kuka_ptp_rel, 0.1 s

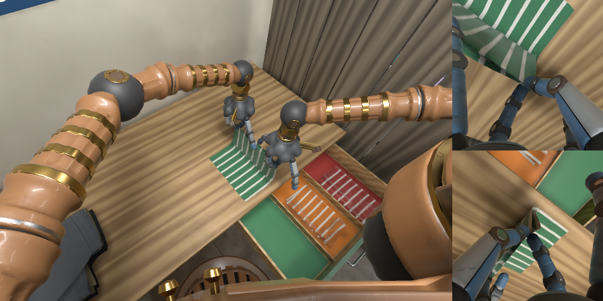R joints 70 84 -121 127 65 -70 -40, 474 -326 976, 0 0 -100, -24 97 0, 0, tips 0 -9 180, 115 0 177, 1 11 180, -115 0 177. L joints -11 81 -109 56 93 -68 -8, 693 -233 975, 1 -1 -100, -24 97 -1, 1, tips 0 7 179, 127 0 173, 0 -13 179, -115 0 177. Torso joints 511. Base. Head -15 57. Camera 106 -23 1741, 52 -14 -84, -26 -97 0

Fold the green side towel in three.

L: GRIP(0.0)
